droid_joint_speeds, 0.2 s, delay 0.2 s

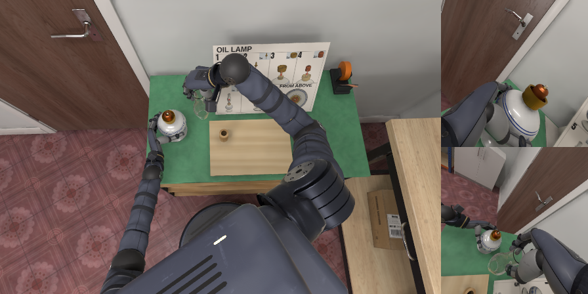R joints 19 37 -7 124 49 -92 3, 476 -236 1025, -1 0 -100, 87 49 -1, 27, tips 15 25 124, 23 67 125, 6 68 125, -10 42 56, -22 42 51. L joints 21 1 -50 55 29 10 71, 556 -131 807, 21 -94 -26, -98 -21 0, 96, tips 16 16 119, 22 -106 124, 5 -107 124, -12 -106 122, -28 -104 103. Torso joints 780. Base. Camera 132 -56 1753, 23 -18 -96, -61 -79 0

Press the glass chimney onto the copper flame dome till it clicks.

[0.59, -0.40, -0.45, -0.46, -0.16, -0.06, 0.02, 0.87, 0.000, 0.000, 0.000, 0.000, 0.000, 0.000, 0.000, 0.000, 0.000, 0.000, 0.000, 0.000, 0.000, 0.000, 0.000, 0.00, 0.00, 0.00, 0.00, 0.00, 0.00, 0.00, 0.03, 0.000, 0.000, 0.000, 0.000, 0.000, 0.000, 0.000, 0.000, 0.000, 0.000, 0.000, 0.000, 0.000, 0.000, 0.000, 0.000, 0.000, 0.000, 0.00]
